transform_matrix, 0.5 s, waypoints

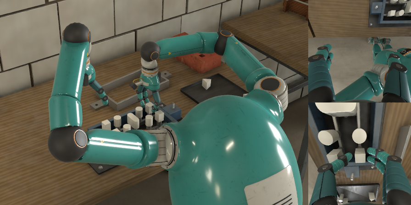R 446 2 935, 1 -1 -100, 100 7 1, 36, tips 0 -27 145, 12 26 147, -12 26 147. L 244 366 1184, 0 0 -100, 0 -100 0, 126, tips 0 75 145, 12 -74 147, -12 -74 147. Base. Camera -869 859 2059, 68 -45 -58, -54 -84 2
right matrix: -0.069 0.998 0.008 0.446 0.998 0.069 -0.010 0.002 -0.010 0.007 -1.000 0.935; gripper: 0.036; thumb: 0.000 -0.027 0.145; index: 0.012 0.026 0.147; middle: -0.012 0.026 0.147
left matrix: 1.000 0.000 0.000 0.244 0.000 -1.000 -0.001 0.366 0.000 0.001 -1.000 1.184; gripper: 0.126; thumb: 0.000 0.075 0.145; index: 0.012 -0.074 0.147; middle: -0.012 -0.074 0.147
base: 0.000 0.000 0.000

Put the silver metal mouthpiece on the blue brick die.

right matrix: -0.061 0.998 -0.003 0.450 0.998 0.061 -0.002 -0.008 -0.001 -0.003 -1.000 0.968
left matrix: 1.000 0.000 0.001 0.244 0.000 -1.000 -0.001 0.366 0.001 0.001 -1.000 1.184
